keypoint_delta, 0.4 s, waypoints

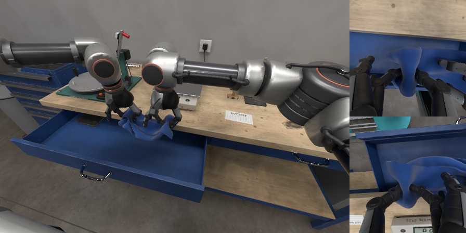R -31 356 379, 0 100 0, -97 0 25, 9, tips 0 -17 144, 23 78 145, 0 10 144, -23 78 145. L -179 355 414, 5 98 19, 97 0 -25, 14, tips 0 18 144, 23 -78 145, 0 -13 145, -23 -77 145. Base. Camera 602, 0 65 76, 100 0 0

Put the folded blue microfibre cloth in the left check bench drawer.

R496646494492501503510501499t500515494m500483492r500500501 L494648496487499505513499498t500486495i500500500m500520491r500500500 B500500500
